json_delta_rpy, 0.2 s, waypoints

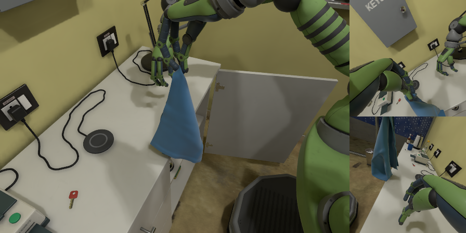R 699 -39 912, -20 4 -98, 20 98 0, 40, tips 15 13 147, 23 68 144, 6 68 143. L 568 167 1130, 17 0 -98, -98 1 -17, 0, tips 12 -29 146, 24 -40 143, 5 -46 145. Camera 412 539 1379, 29 -63 -72, -91 -41 0

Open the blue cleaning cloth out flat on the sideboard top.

{"right": {"position": {"x": 0.6, "y": -0.5, "z": -0.2}, "rotation": {"roll": 0.0, "pitch": 0.1, "yaw": -0.1}, "thumb": {"thumb_x": 0.1, "thumb_y": 0.4, "thumb_z": 0.0}, "index": {"index_x": 0.0, "index_y": 0.1, "index_z": 0.0}, "middle": {"middle_x": 0.0, "middle_y": 0.1, "middle_z": 0.0}}, "left": {"position": {"x": -3.4, "y": -0.2, "z": 2.3}, "rotation": {"roll": 0.2, "pitch": 0.0, "yaw": 0.8}, "thumb": {"thumb_x": 6.1, "thumb_y": -35.6, "thumb_z": -4.7}, "index": {"index_x": -7.0, "index_y": 17.0, "index_z": -10.9}, "middle": {"middle_x": -0.2, "middle_y": 13.6, "middle_z": -7.2}}}
